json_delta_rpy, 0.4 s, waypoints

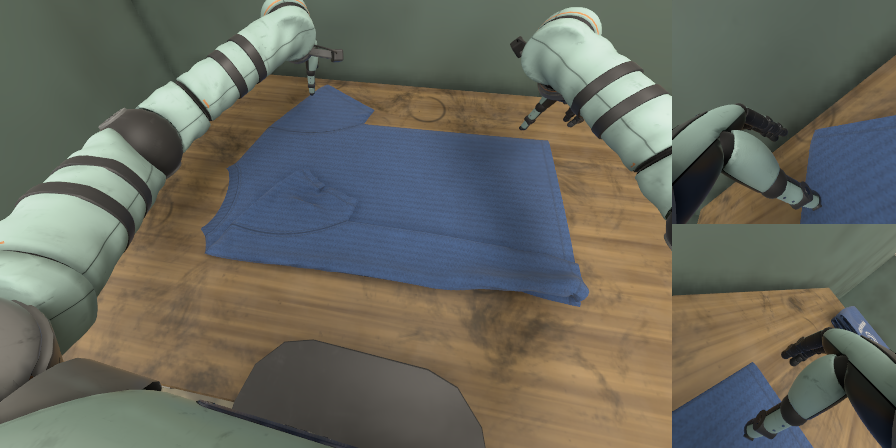R 679 -258 86, 8 1 -100, 37 -93 2, 76, tips 13 -5 105, 18 83 106, 3 84 105. L 729 232 86, 10 2 -99, -97 -21 -10, 71, tips 13 0 106, 18 -81 107, 4 -86 105. Base. Head 14 52. Camera 152 18 511, 45 15 -88, 24 -97 -4

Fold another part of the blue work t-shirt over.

{"right": {"position": {"x": 10.5, "y": 3.5, "z": -29.6}, "rotation": {"roll": 0.2, "pitch": -0.6, "yaw": -3.1}, "grip": 0.84, "thumb": {"thumb_x": 0.1, "thumb_y": 1.9, "thumb_z": -0.7}, "index": {"index_x": -0.2, "index_y": 2.5, "index_z": -0.5}, "middle": {"middle_x": 0.0, "middle_y": -3.1, "middle_z": 0.4}}, "left": {"position": {"x": 16.6, "y": -21.3, "z": -24.3}, "rotation": {"roll": -0.7, "pitch": 3.1, "yaw": 2.3}, "thumb": {"thumb_x": 0.0, "thumb_y": 1.9, "thumb_z": -1.3}, "index": {"index_x": -0.1, "index_y": -0.9, "index_z": -1.8}, "middle": {"middle_x": 0.0, "middle_y": 4.5, "middle_z": 0.0}}, "base": {"forward": 0.2, "left": 0.1, "turn_left": 0.0}, "head": {"pan": -0.1, "tilt": 0.0}}
